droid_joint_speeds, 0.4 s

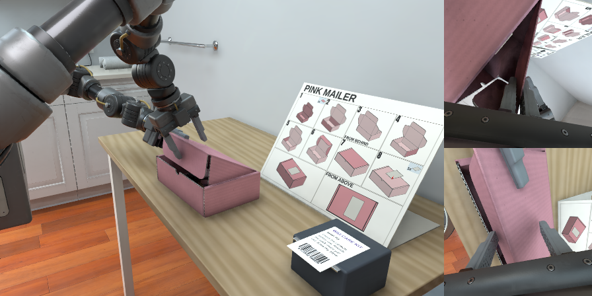R joints 129 -2 -117 113 -58 3 -70, 503 -12 134, 41 2 -91, 91 5 42, 70. L joints 80 51 -102 121 4 -2 10, 517 68 125, 34 -92 -18, 46 0 89, 8. Torso joints 606. Base. Camera 150 -774 425, 48 81 -34, 86 -51 0

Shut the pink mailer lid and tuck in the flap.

[-0.02, -0.01, 0.00, 0.00, 0.00, -0.02, 0.01, 0.36, -0.03, 0.00, 0.00, 0.00, 0.04, -0.01, -0.09, 0.95, 0.000, 0.000, 0.000, 0.000]
